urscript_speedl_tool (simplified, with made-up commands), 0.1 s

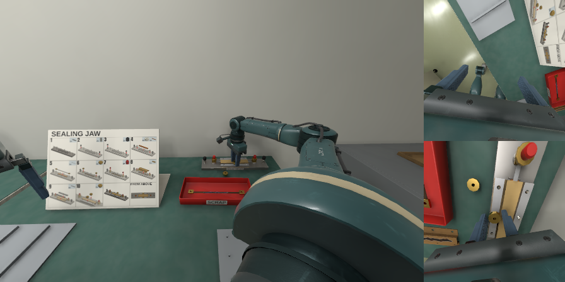R 120 433 594, 1 100 -1, -37 1 93, 32. L -378 222 156, 0 100 0, 63 0 78, 110. Base. Head -51 28. Camera 1310, 0 47 88, 100 0 0

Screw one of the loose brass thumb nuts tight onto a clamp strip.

right: speedl(in_tool([0.002, 0.000, 0.005, 0.02, 0.00, -2.27]), a=5)
right: rq_move(181)
left: speedl(in_tool([0.000, 0.000, 0.000, 0.00, 0.00, 0.00]), a=5)
left: rq_move(0)
set_base([0.000, 0.000, 0.00])
set_head([0.00, 0.00])
